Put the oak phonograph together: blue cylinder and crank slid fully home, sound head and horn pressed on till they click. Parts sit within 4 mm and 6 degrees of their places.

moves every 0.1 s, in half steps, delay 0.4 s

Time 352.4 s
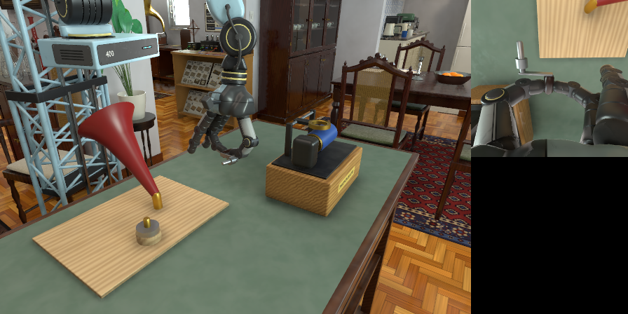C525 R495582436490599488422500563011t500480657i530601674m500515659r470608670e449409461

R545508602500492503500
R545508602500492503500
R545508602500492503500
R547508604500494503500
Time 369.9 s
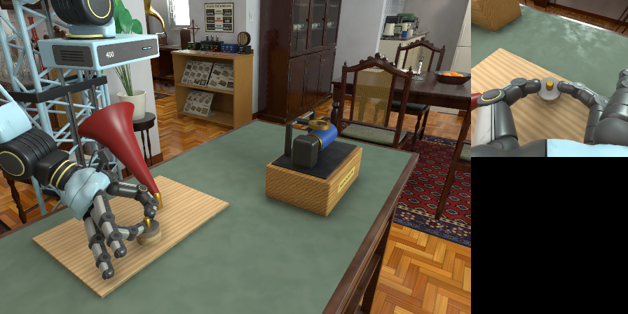C525 R455599387585551487485500401026t500474658i530624657m500523660r470625657e336464410

Rt500504500m500495500
Rt500504500m500501500
Rt500504500m500502500
R497502500t500504500
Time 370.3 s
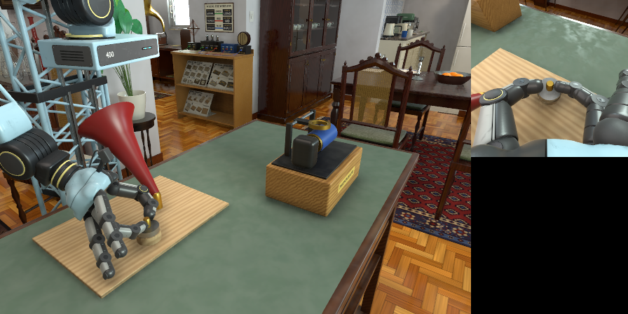C525 R455599387585551487485500401017t500477658i530624657m500518660r470625657e336464410

Rt500500499m500499500
Rt500503497i500497503m500491496r500497503
Rt500507495i500493506m500484492r500493506
Rt500506496i500493506m500488493
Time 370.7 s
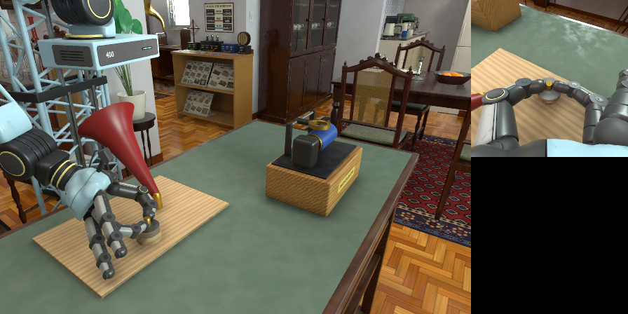C525 R455599387585551487485500401012t500481658i530624657m500517660r470625657e336464410

Rt500507497i500492506m500490495r500493506
Ri500492506m500490495r500492506
Rt500507497i500492506m500489495r500492506
Rt500508496i500492505m500488494r500492506
Ri500492505r500492505
